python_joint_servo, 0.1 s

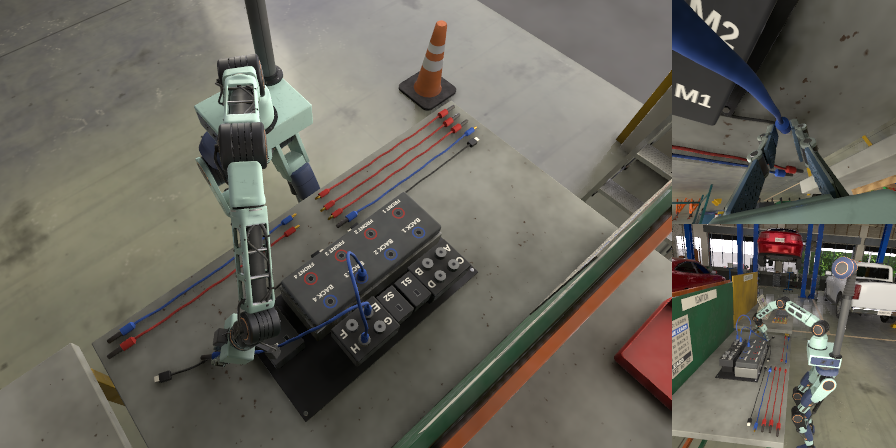R joints 28 64 -6 65 -27 60 -65, 484 -432 50, -31 -37 -87, 77 -64 0, 24. Torso joints 380. Base. Camera 881 -370 1161, -39 31 -87, 63 78 -1
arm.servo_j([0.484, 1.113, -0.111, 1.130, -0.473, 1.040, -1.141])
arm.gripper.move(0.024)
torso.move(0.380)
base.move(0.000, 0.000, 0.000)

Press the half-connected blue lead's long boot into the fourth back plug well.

arm.gripper.move(0.010)
